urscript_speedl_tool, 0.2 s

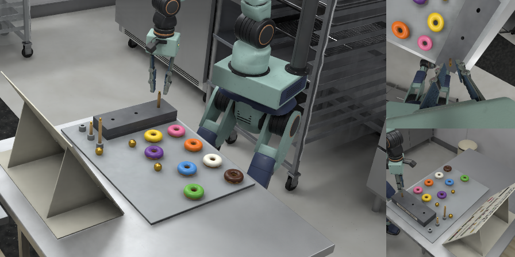R -15 971 1824, 0 100 0, -98 0 18, 30. Base. Camera 1098, 5 52 85, 100 -9 0

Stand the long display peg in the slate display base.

speedl(in_tool([0.044, 0.025, -0.120, 0.00, 0.00, 0.00]), a=5)
rq_move(200)
set_base([0.000, 0.000, 0.00])
